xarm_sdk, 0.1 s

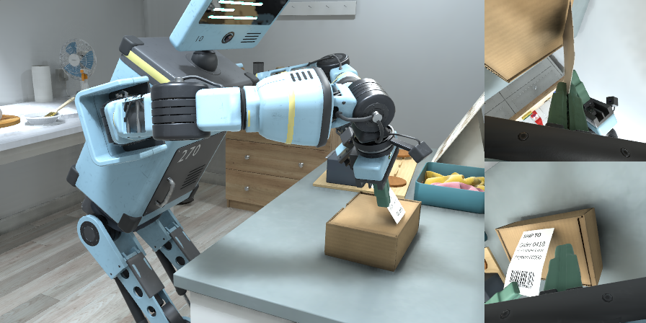R 645 -217 139, 12 41 -90, -7 -90 -42, 0. L 599 -117 160, 43 -81 -41, 64 -5 77, 0. Base. Camera 780 -1100 447, -42 87 -27, 90 44 1
right.set_servo_cartesian([645.2, -217.5, 139.3, -155.0, -4.4, -6.3])
right.set_gripper_position(0)
left.set_servo_cartesian([598.9, -117.0, 159.6, 117.8, 29.8, 42.6])
left.set_gripper_position(2)
base.move(0.0, 0.0, 0.0)

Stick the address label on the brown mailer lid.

right.set_servo_cartesian([645.2, -217.5, 139.3, -154.9, -4.4, -6.3])
right.set_gripper_position(29)
left.set_servo_cartesian([597.2, -117.5, 154.9, 117.8, 29.8, 42.6])
left.set_gripper_position(0)
base.move(0.2, 0.0, 0.0)
